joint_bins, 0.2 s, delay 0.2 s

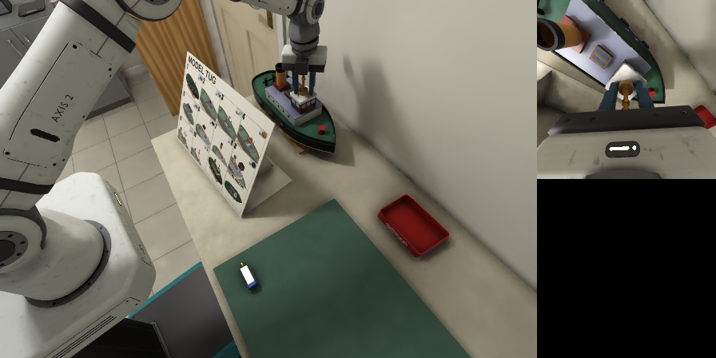R joints -8 56 65 0 58 149, 742 101 179, 0 0 -100, 63 -78 0, 33. Torso joints 604. Base. Camera 307 -386 675, 28 50 -82, 79 -60 -10

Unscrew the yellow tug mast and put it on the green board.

128 128 128 128 128 129 44 128 128 128 128
